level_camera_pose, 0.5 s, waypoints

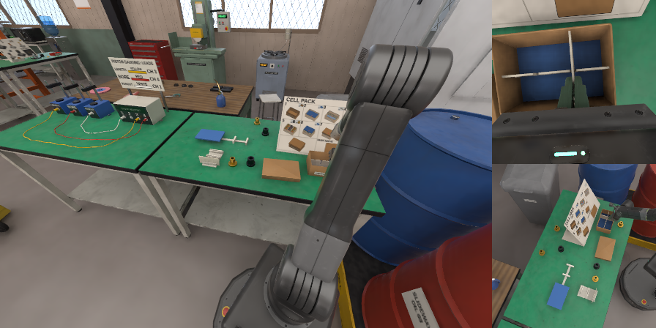R 428 543 577, 8 91 40, 98 0 -20, 2. Base. Camera 602, 0 68 73, 100 0 0
R607636394508591540598500480002 B500500500

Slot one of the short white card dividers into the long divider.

R607638394508591540598500480000
